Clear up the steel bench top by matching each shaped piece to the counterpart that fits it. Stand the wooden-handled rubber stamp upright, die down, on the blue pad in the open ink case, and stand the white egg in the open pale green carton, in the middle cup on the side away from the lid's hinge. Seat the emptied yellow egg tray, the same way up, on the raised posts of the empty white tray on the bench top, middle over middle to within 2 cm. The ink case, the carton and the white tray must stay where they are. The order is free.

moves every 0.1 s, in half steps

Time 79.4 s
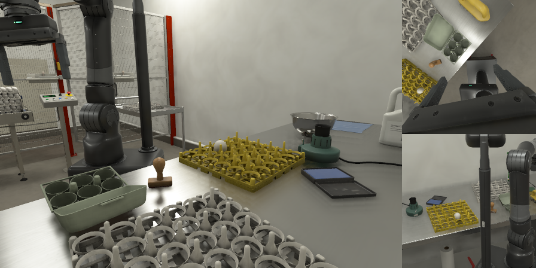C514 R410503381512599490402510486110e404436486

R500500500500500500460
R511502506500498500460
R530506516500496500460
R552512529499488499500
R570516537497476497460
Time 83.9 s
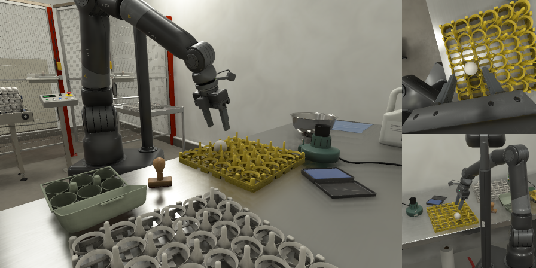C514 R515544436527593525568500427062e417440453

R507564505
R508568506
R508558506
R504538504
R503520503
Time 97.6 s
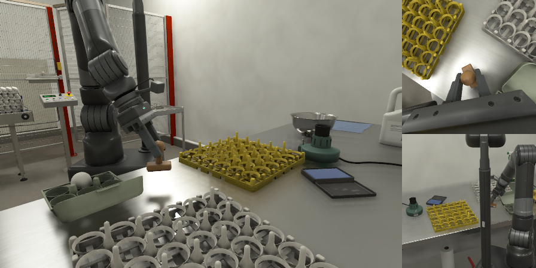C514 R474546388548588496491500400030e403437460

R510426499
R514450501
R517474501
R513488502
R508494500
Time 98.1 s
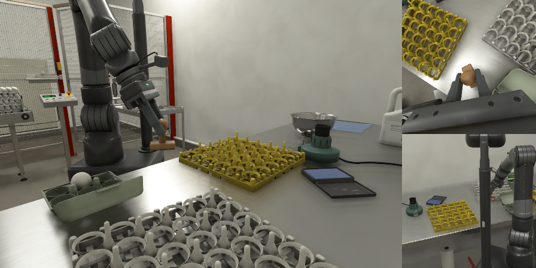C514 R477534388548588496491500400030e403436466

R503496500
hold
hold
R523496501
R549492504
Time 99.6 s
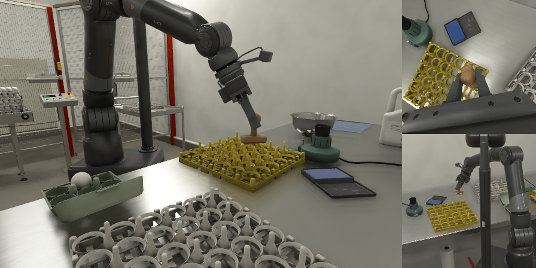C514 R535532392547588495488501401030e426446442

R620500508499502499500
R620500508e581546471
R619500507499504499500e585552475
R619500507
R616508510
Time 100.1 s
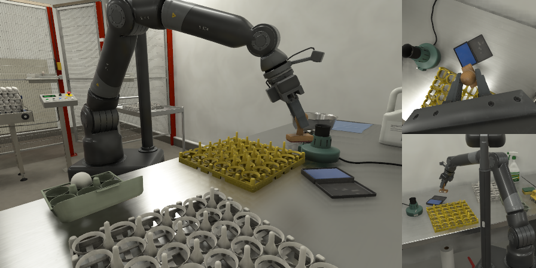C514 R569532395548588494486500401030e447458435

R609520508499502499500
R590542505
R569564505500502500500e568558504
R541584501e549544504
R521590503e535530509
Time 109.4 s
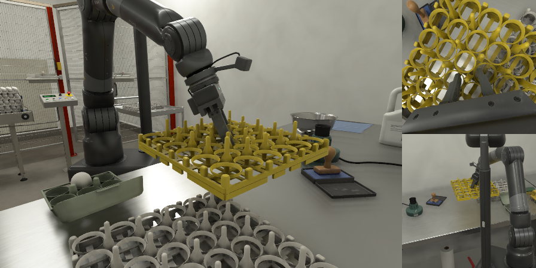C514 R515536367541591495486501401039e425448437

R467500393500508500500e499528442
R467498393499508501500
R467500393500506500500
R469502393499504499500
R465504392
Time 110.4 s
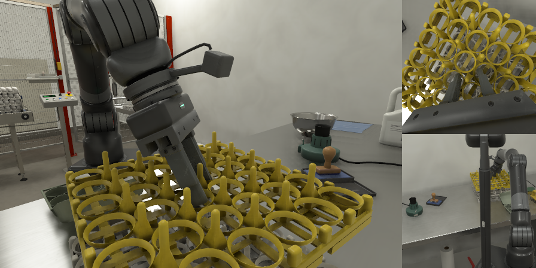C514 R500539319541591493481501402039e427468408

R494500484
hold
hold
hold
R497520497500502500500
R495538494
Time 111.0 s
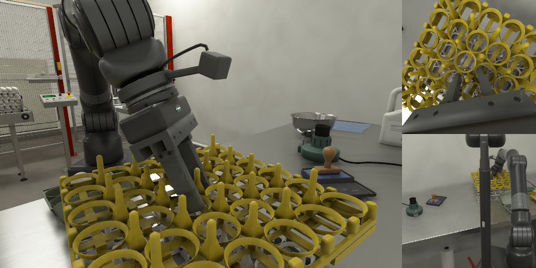C514 R500540316541591492480500402039e427469407

R495546497501502501500
R496534498
R500522500
R500512500
hold
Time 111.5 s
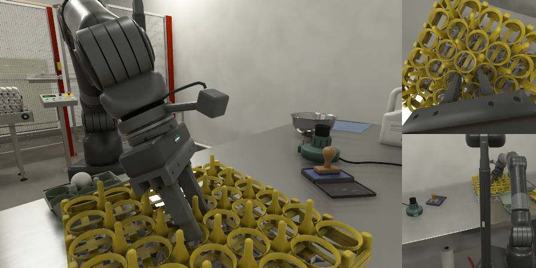C514 R499548316540591492479501402039e427471405

R499502501
hold
hold
R500502500501500499518
hold
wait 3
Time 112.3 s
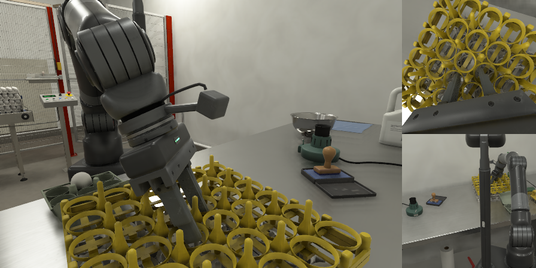C514 R499549316540591492479501402047e427471405

hold
R500500500500500500500
hold
R497490500
R491472502
R481444506
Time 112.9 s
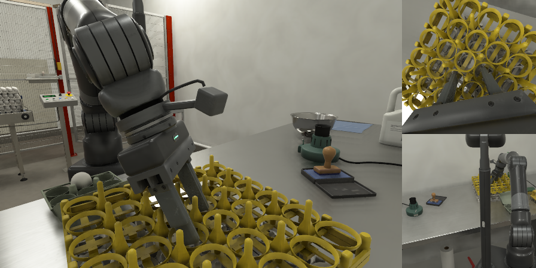C514 R498547316540591492479501402057e427471405

R471420510
R462410523
R457412541
R453422558
R452434564
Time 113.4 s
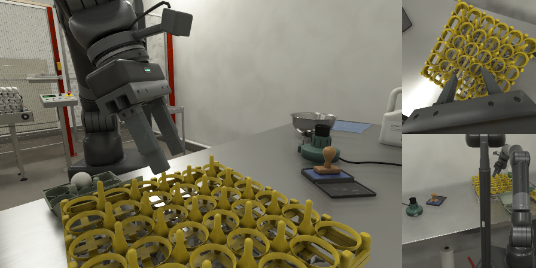C514 R489526324540591492479501402057e420458417

R461452559
R475470544
R483484526
R489490515
R494494508
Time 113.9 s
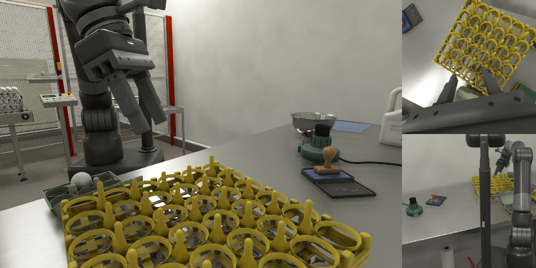C514 R482519334540591492479501402057e415450427

R498498504
hold
hold
hold
hold
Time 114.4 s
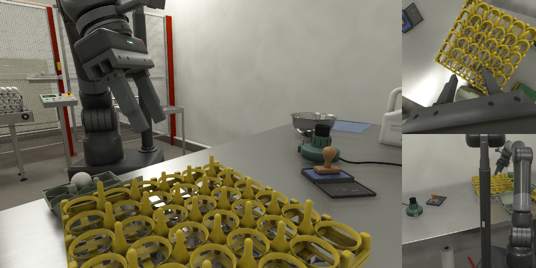C514 R482518334540591492479501402057e415450428

hold
hold
hold
hold
hold
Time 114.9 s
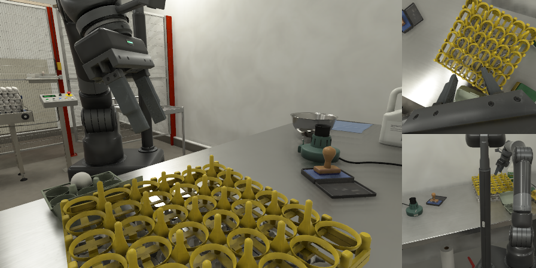C514 R482518334540591492479501402057e415450428

done
